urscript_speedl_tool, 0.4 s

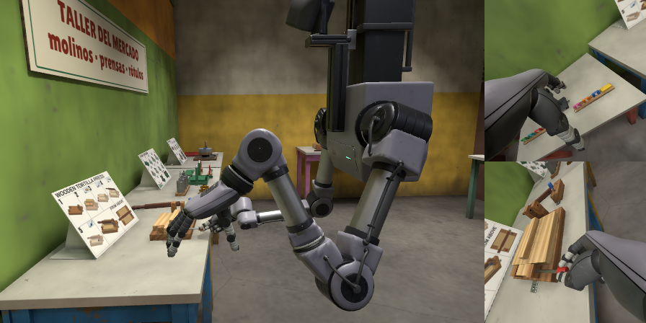R -186 519 1304, -89 39 -24, -6 42 90, 9, tips 16 34 124, 21 58 125, 5 58 125, -12 43 56, -28 40 51. L -78 265 571, -4 100 1, 100 4 4, 96, tips 15 12 123, 26 -106 124, 5 -106 125, -16 -106 122, -40 -102 103. Base. Camera 566, 0 17 99, 100 1 0

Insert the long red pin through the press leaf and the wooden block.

speedl(in_tool([0.009, 0.002, 0.023, 0.00, 0.00, 0.00]), a=5) # right
rq_move(255) # right
set_thumb([0.000, 0.000, 0.000]) # right
set_index([0.000, 0.000, 0.000]) # right
set_middle([0.000, 0.000, 0.000]) # right
set_ring([0.000, 0.000, 0.000]) # right
set_little([0.000, 0.000, 0.000]) # right
speedl(in_tool([0.000, 0.000, 0.000, 0.00, 0.00, 0.00]), a=5) # left
rq_move(0) # left
set_thumb([0.000, 0.000, 0.000]) # left
set_index([0.000, 0.000, 0.000]) # left
set_middle([0.000, 0.000, 0.000]) # left
set_ring([0.000, 0.000, 0.000]) # left
set_little([0.000, 0.000, 0.000]) # left
set_base([0.000, 0.000, 0.000])
